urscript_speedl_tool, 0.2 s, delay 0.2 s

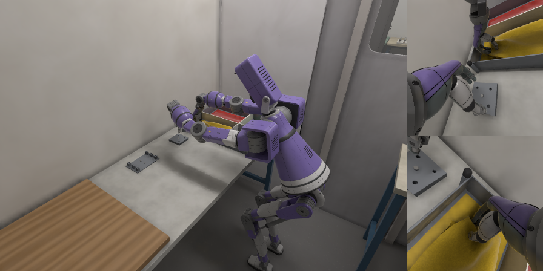R -58 932 1660, 33 92 -19, -81 38 45, 24, tips 15 28 124, 21 67 125, 4 67 125, -13 66 122. L -182 855 1491, 0 100 -10, -1 -10 -99, 70, tips 15 -4 125, 21 -89 125, 4 -89 125, -13 -90 122. Base. Camera 1760, -1 52 85, 100 2 0

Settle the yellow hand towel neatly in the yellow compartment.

speedl(in_tool([0.000, 0.001, 0.002, 0.00, 0.00, 0.00]), a=5) # right
rq_move(242) # right
set_thumb([0.000, 0.014, -0.003]) # right
set_index([0.000, -0.010, -0.003]) # right
set_middle([0.000, -0.007, 0.002]) # right
set_ring([0.000, -0.005, 0.000]) # right
speedl(in_tool([0.000, 0.000, 0.000, 0.00, 0.00, 0.00]), a=5) # left
rq_move(69) # left
set_thumb([0.000, 0.000, 0.000]) # left
set_index([0.000, 0.000, 0.000]) # left
set_middle([0.000, 0.000, 0.000]) # left
set_ring([0.000, 0.000, 0.000]) # left
set_base([0.000, 0.000, 0.00])
